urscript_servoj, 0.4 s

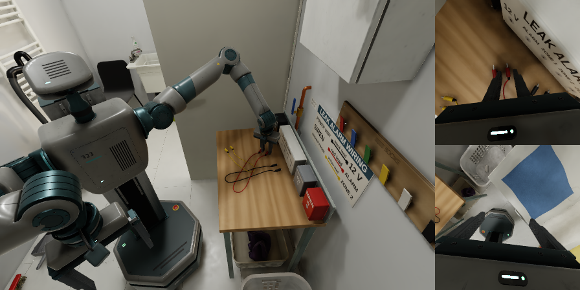R joints 115 30 -89 108 -65 95 -100, 512 -101 349, 0 0 -100, 0 -100 0, 128. L joints 13 107 -52 110 82 -54 121, 312 707 29, -6 19 -98, 96 26 0, 32. Torso joints 622. Base. Camera 816 -8 848, -60 44 -66, 65 76 -8
servoj([2.0115, 0.5242, -1.5606, 1.8922, -1.1356, 1.6651, -1.7499]) # right
rq_move(0) # right
servoj([0.2266, 1.8755, -0.9066, 1.9136, 1.4390, -0.9482, 2.1134]) # left
rq_move(192) # left
set_torso([0.622])
set_base([0.000, 0.000, 0.0000])

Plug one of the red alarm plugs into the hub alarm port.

servoj([0.2172, 1.8534, -0.9133, 1.9042, 1.4131, -0.9383, 2.1279]) # left
